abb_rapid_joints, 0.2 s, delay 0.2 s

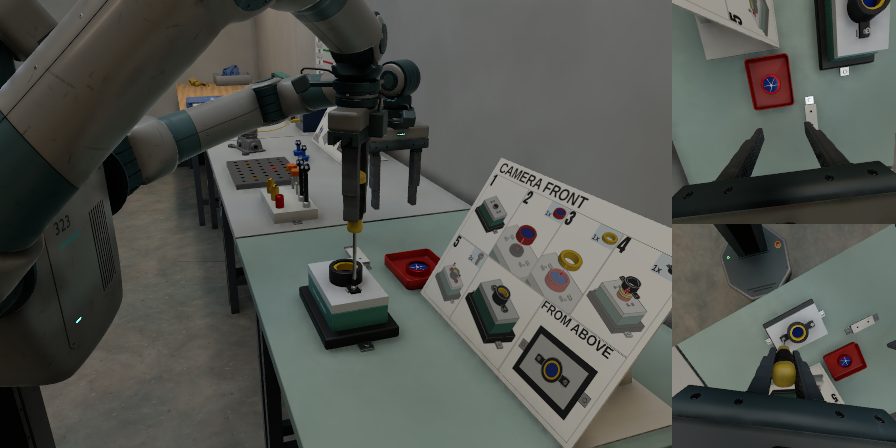R joints 137 -3 -118 88 -38 71 91, 509 113 224, -1 1 -100, 36 93 0, 29. L joints 103 55 -89 93 98 -101 -37, 616 397 136, 0 0 -100, -97 -26 0, 75. Torso joints 603. Base. Camera 449 -659 511, 3 93 -37, 100 -4 -1
T_ROB_R: MoveAbsJ [137.0,-2.8,-117.8,88.2,-38.0,70.6,90.5], vmax, fine, tool0;
T_ROB_R: g_MoveTo 29.0;
T_ROB_L: MoveAbsJ [102.7,55.4,-88.9,93.1,97.7,-101.1,-36.7], vmax, fine, tool0;
T_ROB_L: g_MoveTo 74.8;
Set_torso [603.0];
Set_base [0.0,0.0,0.0];

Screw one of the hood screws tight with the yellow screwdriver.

T_ROB_R: MoveAbsJ [142.3,-6.2,-125.5,88.5,-29.3,66.1,120.4], vmax, fine, tool0;
T_ROB_R: g_MoveTo 19.5;
T_ROB_L: MoveAbsJ [102.8,55.4,-88.9,93.0,97.7,-101.1,-36.7], vmax, fine, tool0;
Set_base [0.1,0.0,0.0];
